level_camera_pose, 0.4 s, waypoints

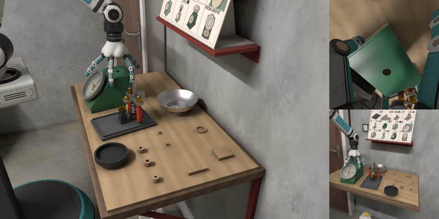R -203 481 1117, -4 100 -4, 47 -2 -88, 131, tips 0 -72 147, 112 -36 129, 40 62 148, -40 62 148, -111 -36 130. Base. Camera 604, -1 50 87, 100 1 0
R449620529496600496547498412131t500500500i500500500m500500500r500500500l500500500 B500500500

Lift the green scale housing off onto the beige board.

R449621529495600496547499412137t500495500m503503500r497503500
